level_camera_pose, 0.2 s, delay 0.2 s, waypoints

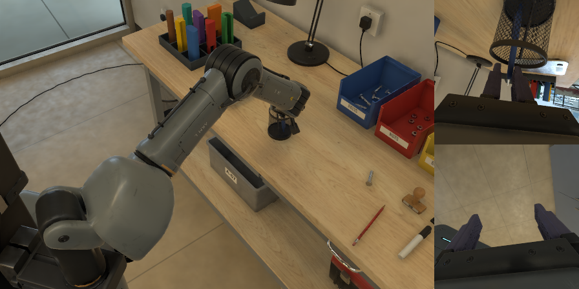R -17 674 165, 3 100 6, 46 4 -89, 94. L 179 926 1095, 6 65 76, -100 9 0, 22. Base. Camera 1046, -3 71 70, 100 4 0
R496669291503600506546504411094 L545732524506565576400509500022 B500500500

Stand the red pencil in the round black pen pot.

L545729522 B500500501
